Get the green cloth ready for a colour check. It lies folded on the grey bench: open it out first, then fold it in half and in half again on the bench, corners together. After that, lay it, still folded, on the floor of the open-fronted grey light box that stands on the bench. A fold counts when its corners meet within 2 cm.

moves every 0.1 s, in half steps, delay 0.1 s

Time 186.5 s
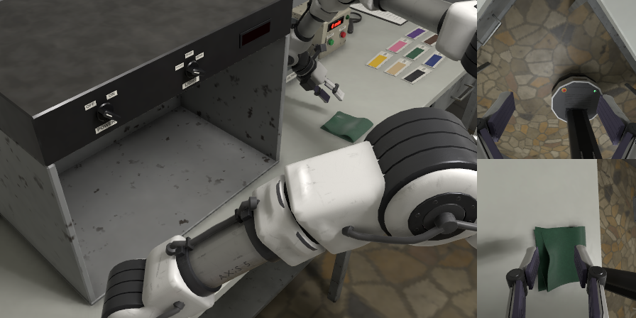C541 R570715569567574507564447445044e568610532 L473668321500600500494500600096e541571324

R518498496513512505500
R526498496520518506500
R531500493525522509497
R530504489527524510500
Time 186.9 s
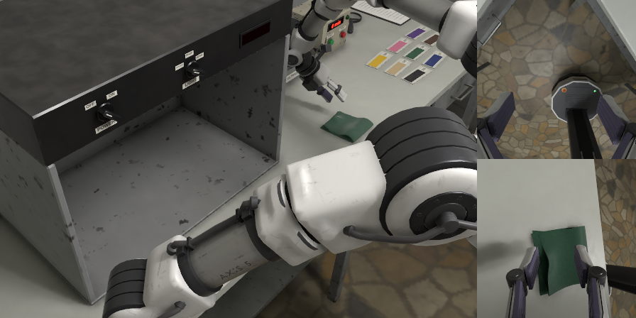C541 R573715569566575508561454436044e571609534 L474668321500600500494500600096e541571324

R527506485527524512497
R523508482526526515500
R520510479526526516500
R515512476524526517500
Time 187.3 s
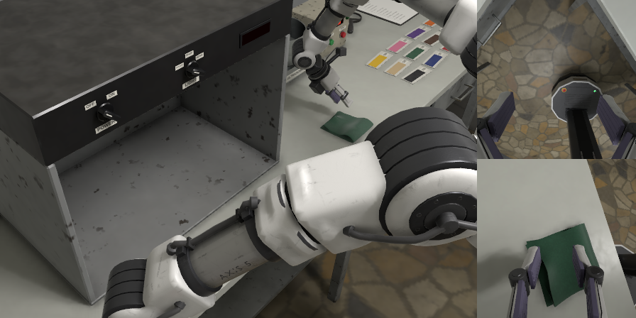C541 R578717566561579512551472419040e581606539 L474668321500600500494500600096e541571324

R512514473523526517500
R508516472519524520500
R504518472517522521500
R504526481512516516500
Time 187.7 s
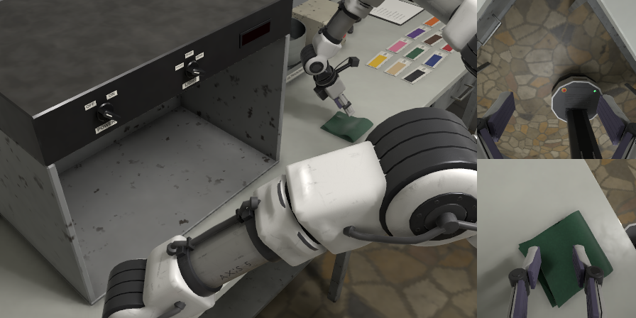C541 R580720561553584515538492408040e592608543 L474668321500600500494500600096e541571324

R503532487
R503522493501502504500
R499506496
hold
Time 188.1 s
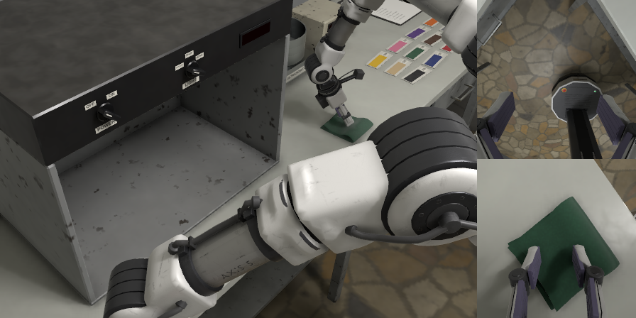C541 R580726559548586516532500405040e587608541 L474668321500600500494500600096e541571324

hold
hold
hold
hold
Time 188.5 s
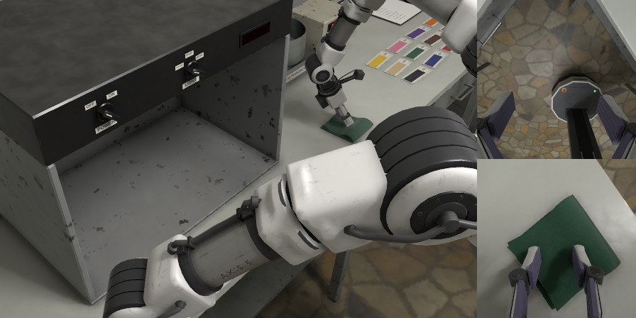C541 R580726559547587516531500405040e588608542 L474668321500600500494500600096e541571324

R501500498
R501504498500498500500
R503504497
R503504497
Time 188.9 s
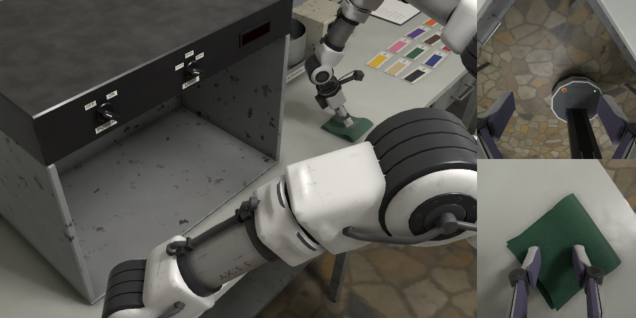C541 R580727559547587516532500405040e586608541 L474668321500600500494500600096e541571324

R503504497
R501506498
R501506498
R504506499
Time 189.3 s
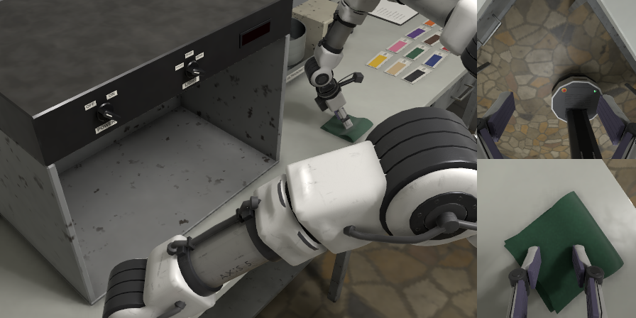C541 R579729559547587516532500405040e582609540 L474668321500600500494500600096e541571324

R503496497
hold
R504498499
hold
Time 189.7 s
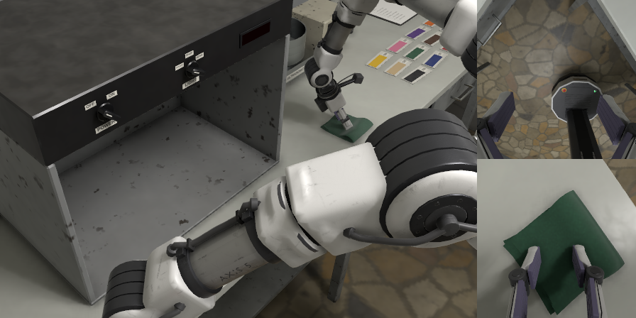C541 R579729558547587516532500405040e582609539 L474668320500600500494500600096e541571324

hold
hold
hold
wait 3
R503498495
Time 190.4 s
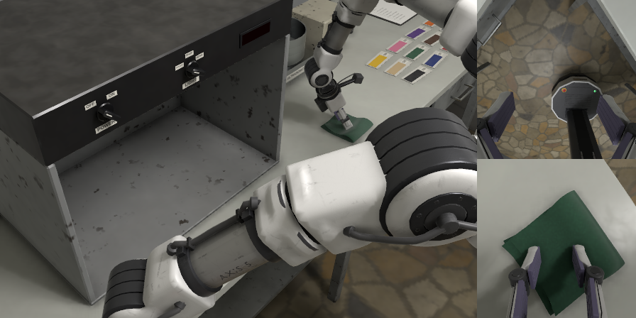C541 R579729559547587516532500405040e582609539 L474668321500600500494500600096e541571324

R502498491
R500498484499500502500
R498498474497500507500
R496498466496500509500
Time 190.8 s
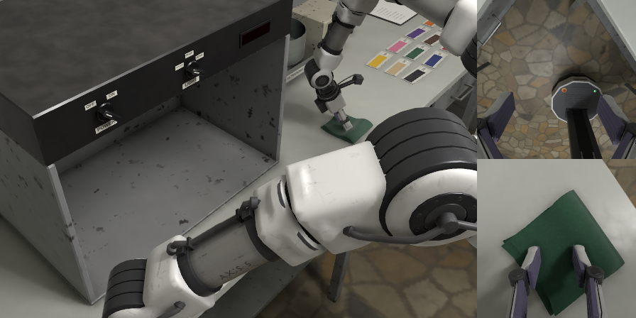C541 R579729557546587516532500405040e582609539 L474668321500600500494500600096e541571324

R494498458494500512500
R491498451494502512500
R491498443495502513500
R489498437495500515500
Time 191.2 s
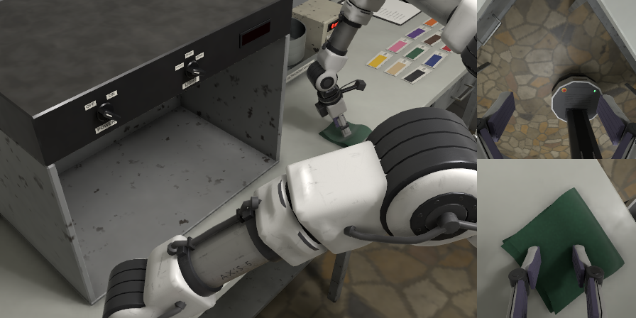C541 R577730548540591513531500405040e586608541 L474668321500600500494500600096e541571324

R489500433493500516500
R486500431493500514500
R486498429493500514500
R486498429493500514500
